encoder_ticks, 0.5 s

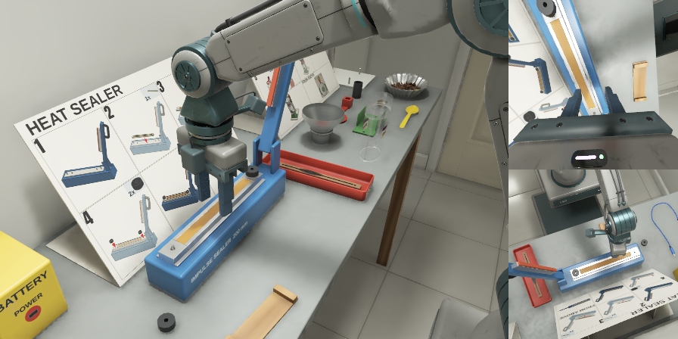R joints -13 17 -12 101 4 62 104, 535 23 131, 0 -1 -100, -97 24 -1, 44. Torso joints 404. Camera 204 443 544, 43 -71 -55, -85 -52 0
1903,2247,1911,3197,2089,2750,3227,44,404

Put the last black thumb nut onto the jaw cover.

1839,2254,2014,3207,2059,2730,3019,44,404
